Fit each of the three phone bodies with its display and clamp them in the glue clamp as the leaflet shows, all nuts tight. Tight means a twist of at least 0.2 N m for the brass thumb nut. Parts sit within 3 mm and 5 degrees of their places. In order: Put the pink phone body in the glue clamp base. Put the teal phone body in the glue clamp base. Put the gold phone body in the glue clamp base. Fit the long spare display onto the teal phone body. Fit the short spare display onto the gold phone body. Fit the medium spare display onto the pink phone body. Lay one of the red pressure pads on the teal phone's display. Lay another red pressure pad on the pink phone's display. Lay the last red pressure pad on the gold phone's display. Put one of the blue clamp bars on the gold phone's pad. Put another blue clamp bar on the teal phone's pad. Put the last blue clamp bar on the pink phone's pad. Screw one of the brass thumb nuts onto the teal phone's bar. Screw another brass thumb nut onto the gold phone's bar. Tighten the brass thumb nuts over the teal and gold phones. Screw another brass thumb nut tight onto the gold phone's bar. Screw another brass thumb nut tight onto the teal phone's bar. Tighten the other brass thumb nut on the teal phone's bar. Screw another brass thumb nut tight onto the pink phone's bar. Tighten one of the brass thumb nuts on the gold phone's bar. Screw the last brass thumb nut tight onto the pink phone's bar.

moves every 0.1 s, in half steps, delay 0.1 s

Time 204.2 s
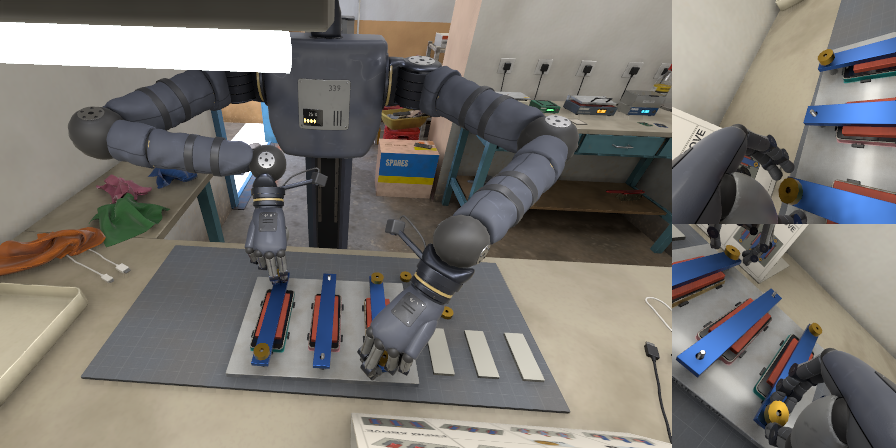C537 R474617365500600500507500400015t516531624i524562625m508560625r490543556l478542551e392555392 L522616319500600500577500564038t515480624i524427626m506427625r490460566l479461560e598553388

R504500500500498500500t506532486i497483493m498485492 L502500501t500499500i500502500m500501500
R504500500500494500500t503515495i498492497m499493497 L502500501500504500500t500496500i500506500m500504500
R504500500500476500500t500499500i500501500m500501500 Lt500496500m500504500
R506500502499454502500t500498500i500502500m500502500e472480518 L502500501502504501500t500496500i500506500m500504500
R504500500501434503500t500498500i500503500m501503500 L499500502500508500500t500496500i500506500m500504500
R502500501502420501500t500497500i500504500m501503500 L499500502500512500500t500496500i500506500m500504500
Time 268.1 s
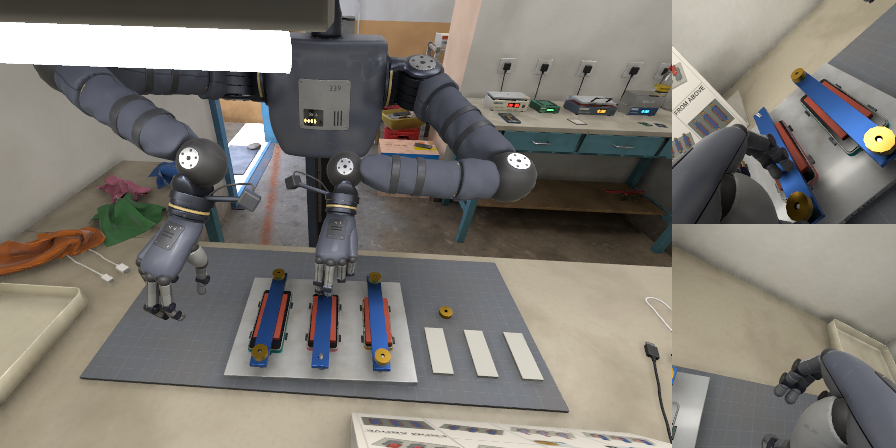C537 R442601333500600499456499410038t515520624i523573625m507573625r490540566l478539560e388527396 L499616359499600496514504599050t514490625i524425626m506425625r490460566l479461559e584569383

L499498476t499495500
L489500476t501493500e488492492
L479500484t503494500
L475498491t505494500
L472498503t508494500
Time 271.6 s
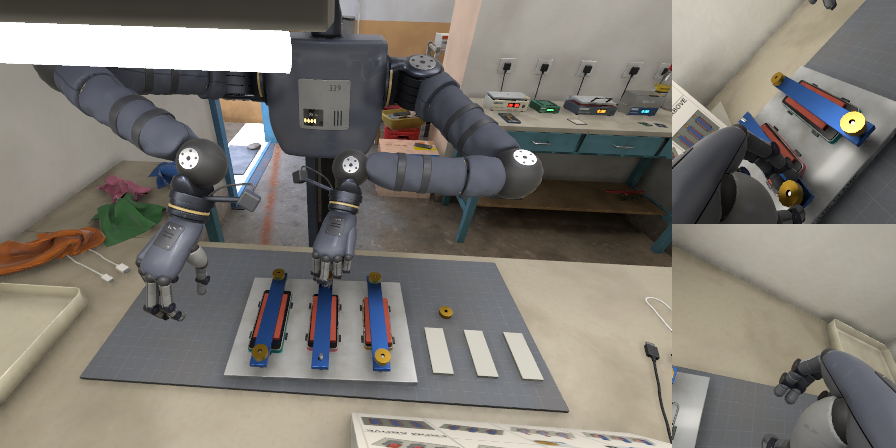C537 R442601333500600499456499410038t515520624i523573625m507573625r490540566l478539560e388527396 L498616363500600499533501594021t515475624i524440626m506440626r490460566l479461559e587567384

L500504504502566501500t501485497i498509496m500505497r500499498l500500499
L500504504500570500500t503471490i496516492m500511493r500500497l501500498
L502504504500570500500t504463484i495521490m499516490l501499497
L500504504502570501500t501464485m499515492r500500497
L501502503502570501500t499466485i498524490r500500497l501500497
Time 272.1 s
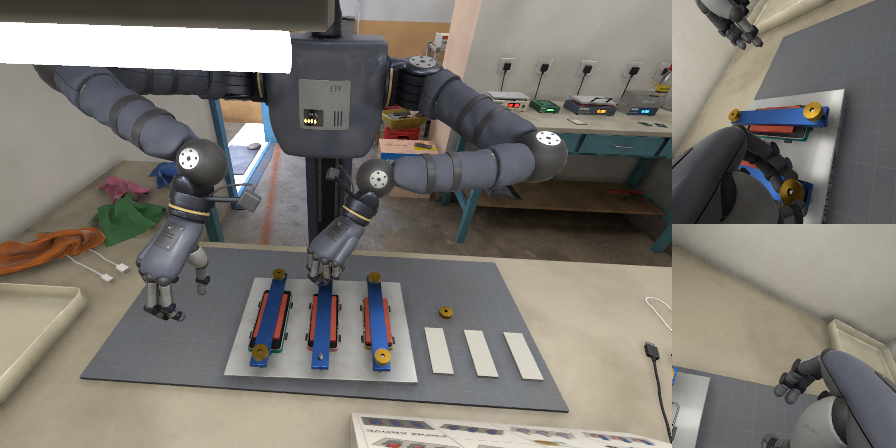C537 R442601333500600499456499410038t515520624i523573625m507573625r490540566l478539560e388527396 L498616363500600499580500560016t520471623i521439626m505443624r490460564l479461557e597559388

L503502499500570500500t497467486r500500497l500500498
L503502499500570500500t494467486r500500497l500500498
L501500498500570500500t494468485i493517492m501515492r500500497l500500498
L502500497500570500500t492469485i491514493m501517491l500499498
L502500497501570503500t491469486r499499498l500499498
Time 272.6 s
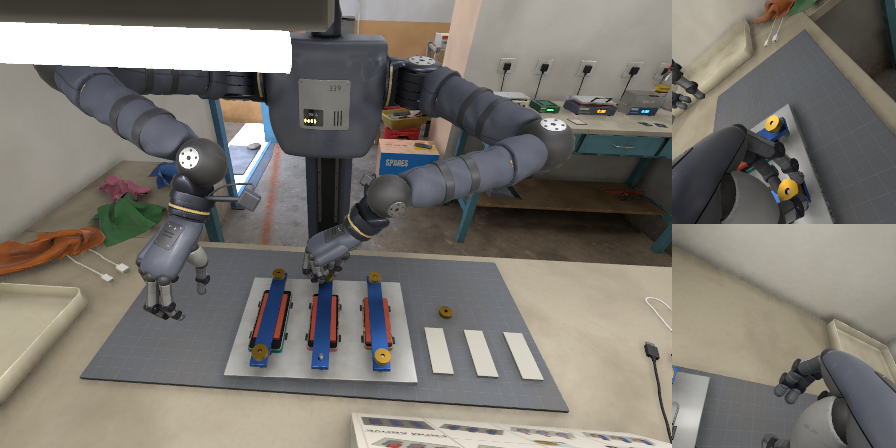C537 R442601333500600499456499410038t515520624i523573625m507573625r490540566l478539560e388527396 L498616364500600500600500501010t523468623i529445624m504442624r491460559l479460554e596554386

L500500496499570502500t490471487i493518492e461512480
L502500494500556500500t488472487i495520491l500499499
L500500496500530500500t485473487i495522490r500499499
Lt494468485i493523491m503517492l500499499
hold
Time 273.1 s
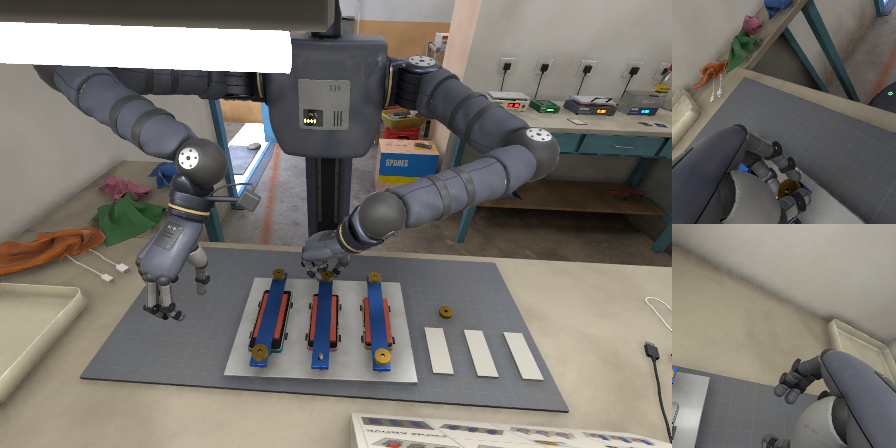C537 R442601333500600499456499410038t515520624i523573625m507573625r490540566l478539560e388527396 L498617364499600501589501454008t527465622i524441625m502444624r490459557l478459551e589557382

Lm503517491r500498499
L502502494499500497500t490479489i497521491m503515491r500499500l500500501
L503504495499498497500t489500501i499506497m502504496r500501502
L508504498499486497500t486520506i501488500m500487500r500502505l501502505
L511502493498466499500t491530508i501482500m499483501r500502508l501503507
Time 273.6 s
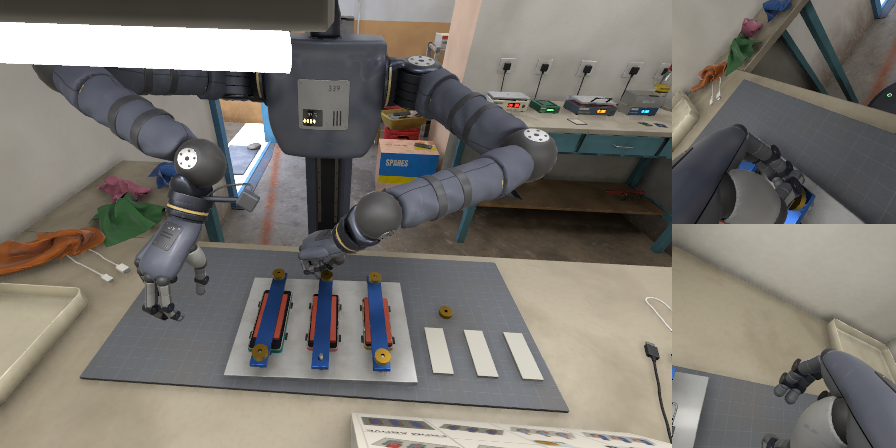C537 R442601333500600499456499410038t515520624i523573625m507573625r490540566l478539560e387527396 L496616365499600501588501453000t531448616i523444625m508445624r490458557l478458552e588557382

L508502491498446499500t488535509i501486500m500482502r500501507
L505506489498430499500t486536507m500491501l500501504
L505510489498424499500t483536505i500498500m500498500
L500502500501426503500t490509500r500500501e527498517
L498496503499440502500t498494500m500501500e518524516
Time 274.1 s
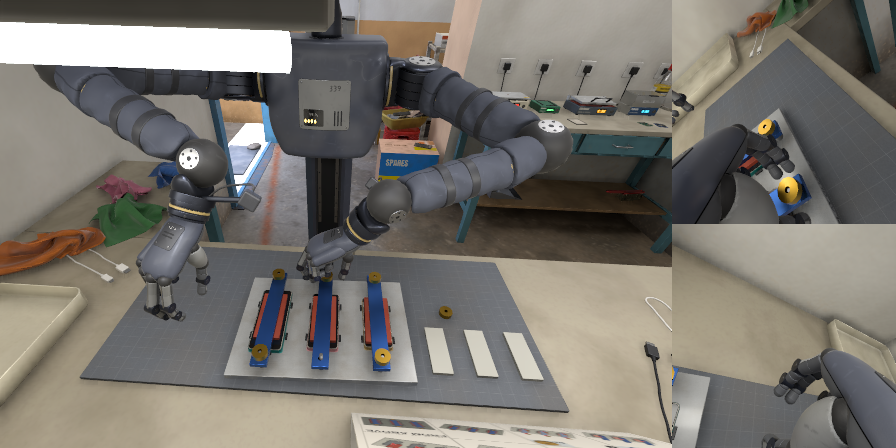C537 R443601333500600500456500410038t515520624i523573625m507573625r490540566l478539560e388527396 L498617363501600500600499502047t516488625i524427625m506426625r490460565l479461559e596554386

L498494503499468502500t502489500
Lt503492500
L499502497500498500500
hold
L502500501
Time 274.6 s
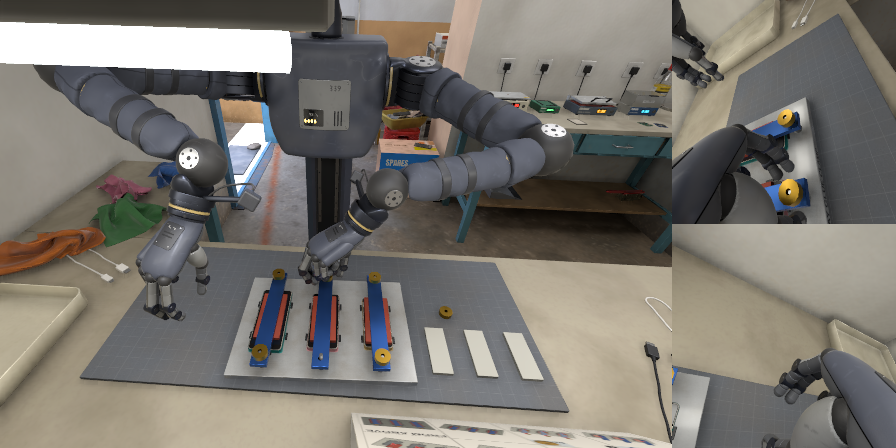C537 R442601333500600499456499410038t515520624i523573625m507573625r490540566l478539560e388527396 L497616364499600500596501529039t514480624i524427625m506427625r490460566l479461560e598557388

L503498502t500496500i500505500m500505500
L503498502500502500500
L503498502500504500500t500496500i500506500m500505500
L503500499500506500500t500496500i500505500m500505500
L500500500500506500500t500496500i500506500m500505500
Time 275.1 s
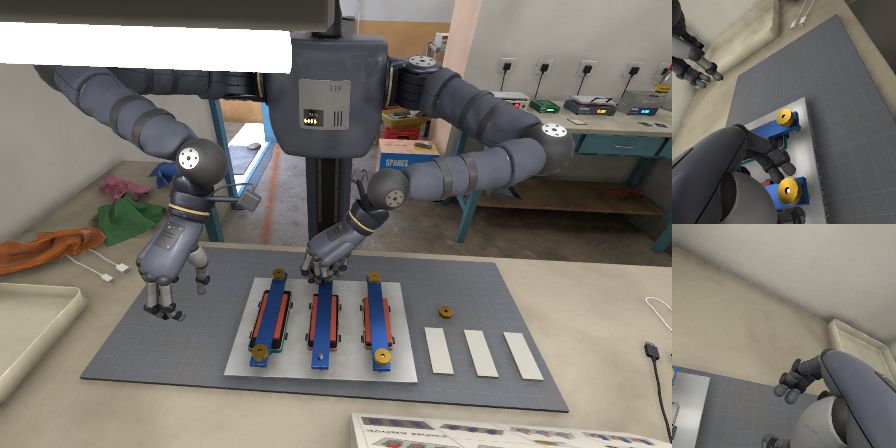C537 R442601333500600499456499410038t515520624i523573625m507573625r490540566l478539560e388527396 L498616364499600500596500528030t515476624i524432625m506432625r490460566l479461560e598557388

L500500500500508500500t500496500i500506500m500505500
L500498500500514500500t500495500i500506500m500502500
L500500500500526500500t500495500i499501500m500500499
L502500501500536500500t500496499i499505499m500503499
L503500499500540500500t502481494i498512496m499510496r500499498l500499498
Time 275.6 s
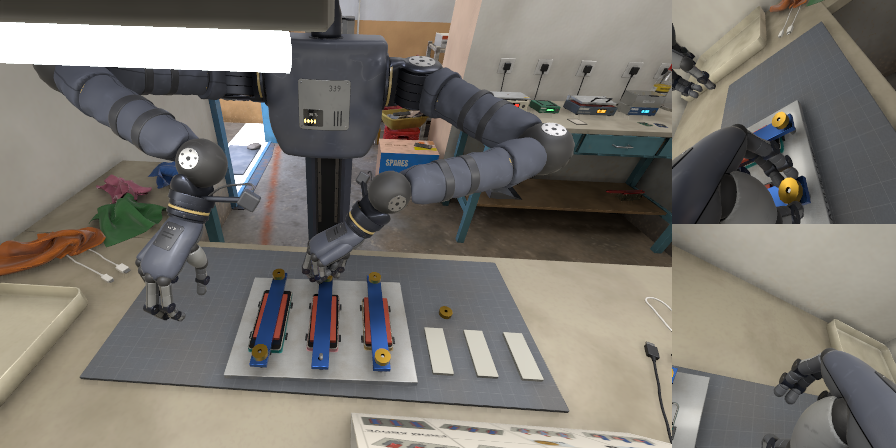C537 R442601333500600499456499410038t515520624i523573625m507573625r490540566l478539560e388527396 L498616364500600500599500516020t515472625i524437626m506436625r490460566l479461560e598556388

L500500500500540500500t503469487i497520492m499517493r500500497l501500497
L502500501500540500500t504465483i496524490m499518491r500500497l501499497
L502500501500540500500t502471488i496520492m500513494r500500497l501499497
L502500501500540500500t500475490i496518493m500511495r500500497
L501500503500540500500t499473489i497520493m500512495r500500497l500500498e475504487
